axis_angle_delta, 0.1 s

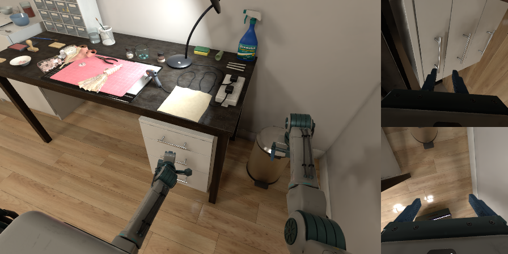R 713 -169 671, -1 -16 -99, -14 -98 16, 110. L 623 324 573, 77 33 -55, -58 -2 -82, 35. Head 21 46. Camera 129 29 1371, 65 25 -72, 36 -93 0

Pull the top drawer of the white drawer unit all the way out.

right position: 0.0 0.0 -0.1
left position: 0.6 0.1 -0.3
